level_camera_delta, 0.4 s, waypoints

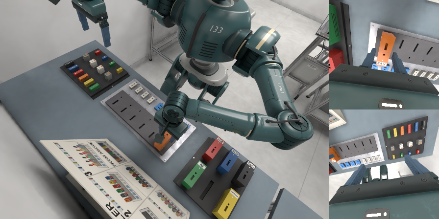R -195 377 533, 0 100 0, -74 0 67, 110. L 77 595 268, 0 100 0, -74 -1 67, 46. Base. Camera 668, 10 84 54, 99 -11 0

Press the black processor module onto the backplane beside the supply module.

R500500500 L550477478500500499504 B500500500
